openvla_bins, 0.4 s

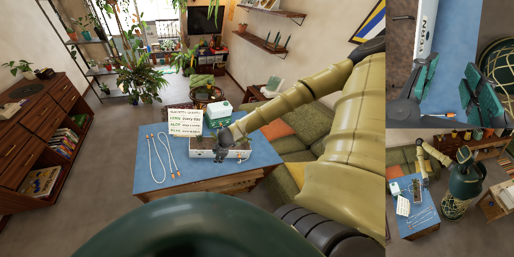R 154 171 782, -2 58 82, -6 81 -58, 45. Base. Head -11 48. Camera 851, 0 -67 -74

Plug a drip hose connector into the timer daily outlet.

104 136 132 135 93 83 102 128 128 128 128 128
